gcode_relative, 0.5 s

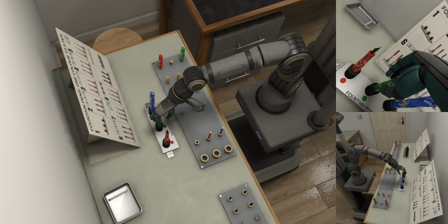R 552 -11 966, 0 0 -100, 100 1 0, 21, tips 13 23 104, 18 55 105, 4 58 106. Base. Camera 776 476 2148, -19 -39 -90, -92 38 3

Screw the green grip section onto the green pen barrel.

G91 G1 X1.0 Y-13.9 Z-0.4 A0.0 B0.0 C0.0 S17.8
M100 (middle) -0.2 -3.3 -1.6
